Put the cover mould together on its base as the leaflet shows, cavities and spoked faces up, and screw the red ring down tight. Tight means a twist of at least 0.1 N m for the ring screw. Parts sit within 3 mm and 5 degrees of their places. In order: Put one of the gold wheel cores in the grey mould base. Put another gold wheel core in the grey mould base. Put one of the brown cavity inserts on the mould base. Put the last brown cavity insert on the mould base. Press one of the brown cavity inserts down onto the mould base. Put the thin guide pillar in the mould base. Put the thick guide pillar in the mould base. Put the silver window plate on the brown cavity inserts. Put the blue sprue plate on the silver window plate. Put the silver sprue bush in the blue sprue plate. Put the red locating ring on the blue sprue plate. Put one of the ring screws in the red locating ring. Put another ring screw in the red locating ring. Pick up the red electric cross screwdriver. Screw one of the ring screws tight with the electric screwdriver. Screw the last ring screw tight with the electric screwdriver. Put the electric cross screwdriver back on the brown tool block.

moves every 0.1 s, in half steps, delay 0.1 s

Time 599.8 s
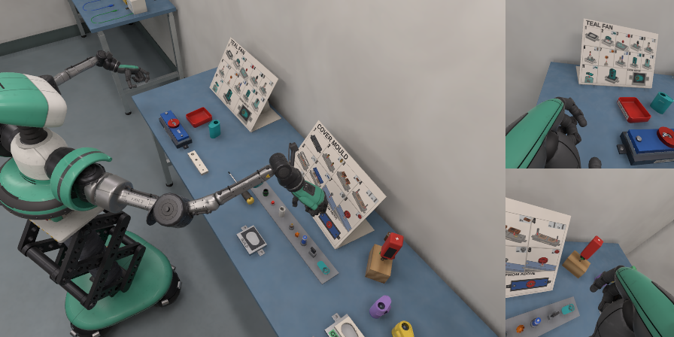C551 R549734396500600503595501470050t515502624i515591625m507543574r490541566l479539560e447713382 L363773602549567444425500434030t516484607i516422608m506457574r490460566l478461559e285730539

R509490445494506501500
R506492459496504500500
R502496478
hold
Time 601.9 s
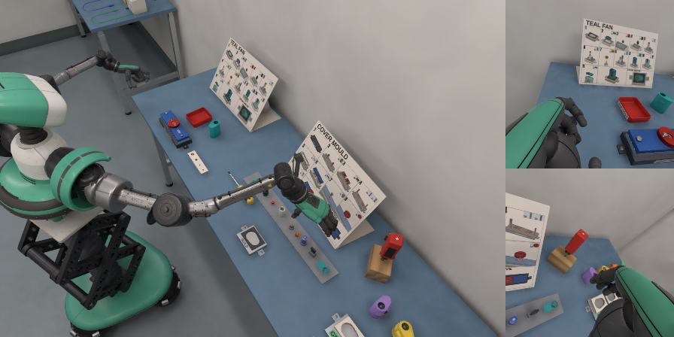C551 R550733385500600500594500467096t515488623i521605624m504605625r488602623l472601604e447712383 L363773602548567444425500434030t516484607i516422608m506457574r490460566l478461559e285730539

Rl500502499
Rl499501500
B501499500
B505494500
B511485500
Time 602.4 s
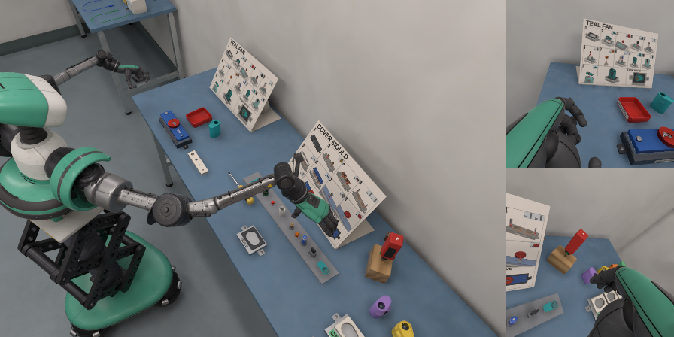C551 R550733385500600500594500467096t515488623i521605624m504606625r488606622l472604602e447712383 L363773602549567444425500434030t516484607i516422608m506457574r490460566l478461559e286730539

B518474499
B525465499
B531458499
B535452499
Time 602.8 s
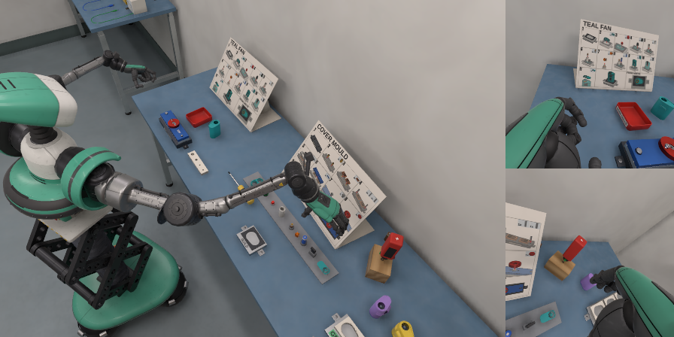C551 R563732385500600500594500467096t515488623i521605624m504606625r488606622l471604602e464712383 L377772603549567444425500434030t516484607i516422608m506457574r490460566l478461559e303730540

B538447498
B540445498
B540445498
B539446499
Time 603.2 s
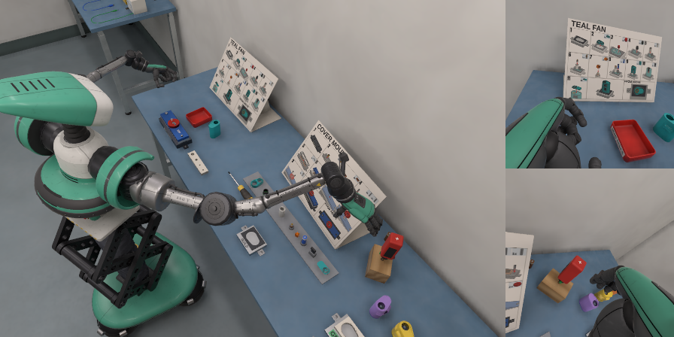C551 R589733386500600500594500466096t515488623i521605624m504606625r488606622l471604602e490712384 L405773604548567444424500435030t516484607i516422608m506457574r490460566l478461559e330730542

B536449499
B532455499
B527463499
B521471499
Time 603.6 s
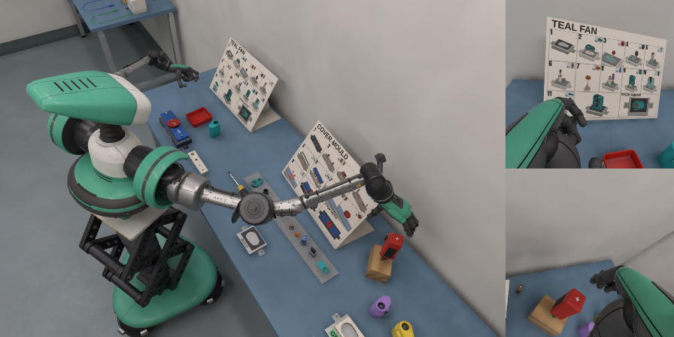C551 R612734387500600500594500466096t515488623i521605624m504606625r488606621l471604602e508712385 L428773605548568444424500435030t516484607i516422608m506457574r490460566l478461559e348730543

B514481499
B507491499
hold
hold
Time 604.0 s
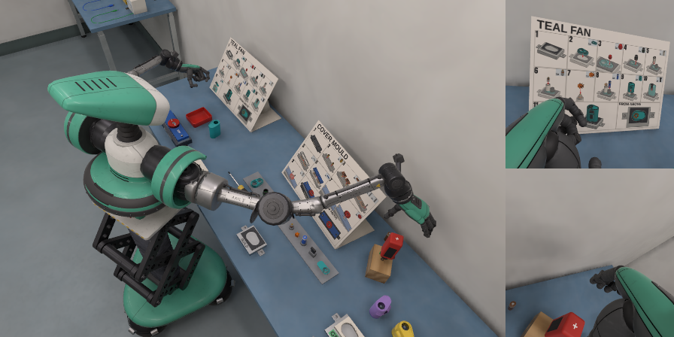C551 R622734387499600500594500466096t515488623i521605624m504606625r488606621l471604602e519712385 L439773606547568444424500435030t516484607i516422608m506457574r490460566l478461559e360730544

hold
hold
hold
R502520496t500504501i500491501m500494500r500495500l501497502
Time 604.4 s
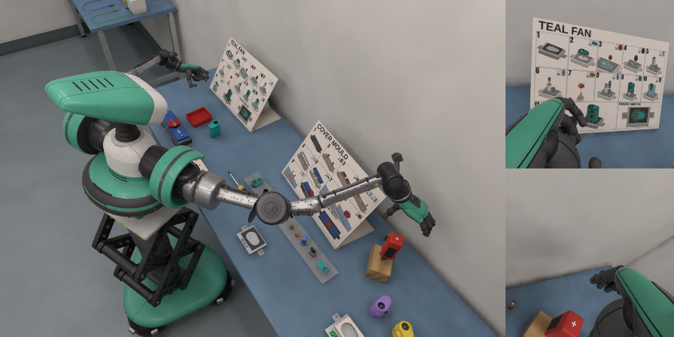C551 R621733387500600500594500466096t515488623i521605624m504606625r488606621l471604602e519712385 L438773606548567444424500435030t516484607i516422608m506457574r490460566l478461559e359730544

R497540494500502500500t500510501i500486501m500489500r500489500l501492504
R497566488500504500500t500508501i500493500m500487500r500488500l501491504
R499582488502506502500t500506500i500495500m500494500r500495500l500493503
R499590490t500505500m500496500r500496500l500500501
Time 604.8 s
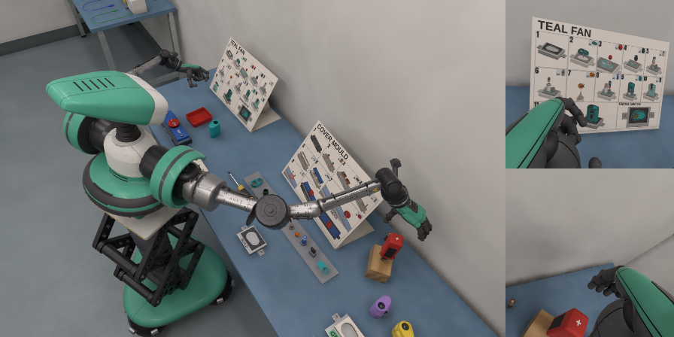C551 R621742385500600499593500464082t515497624i521594625m504594625r488595622l473596606e517713380 L438773606548567444424500435030t516484607i516422608m506457574r490460566l478461559e359730544

R499584494i500497500m500499500l500499501
R498572498t500510501i500494500m500496500
R498558500t500504500i500497500m500496500r500496500
R498544500t500504500i500495500m500495500r500495500l500496502
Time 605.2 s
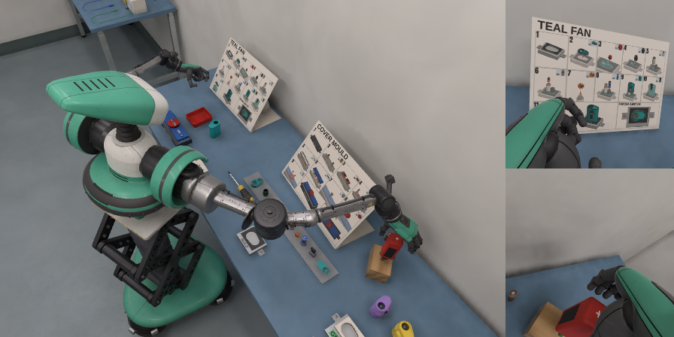C551 R622758384500600500593500463071t515504625i521589625m504591625r488593622l472594607e515714377 L438773606548567444424500435030t516484607i516422608m506457574r490460566l478461559e359730544

R498530498t500502499i500495500m500495500r500495500l500496502
R498516500t500504500i500495500m500495500r500495500l500496501
Rt500504500i500495500m500495500r500495500l500494501
Rt500505500i500495500m500495500r500495500l500497500
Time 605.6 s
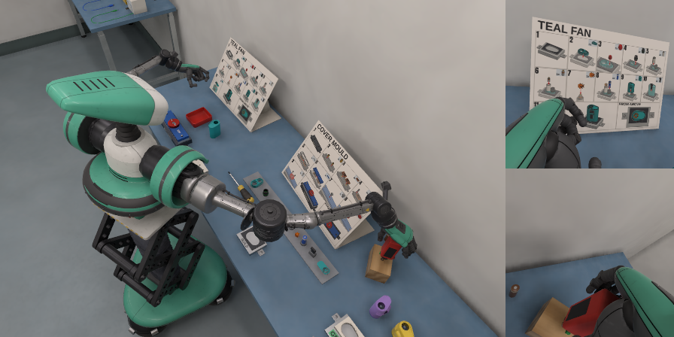C551 R621763384500600500593500463061t515508624i521583625m504585625r488586621l473588610e515714377 L438773606548567444424500435030t516484607i516422608m506457574r490460566l478461559e359730544

Rt500504500i500495500m500495500r500495500
Rt500504500i500495500m500495500r500495500l499503498
Rt500504500i500495500m500495500r500495500l499503498
Rt500504500i500495500m500495500r500495500l499503498
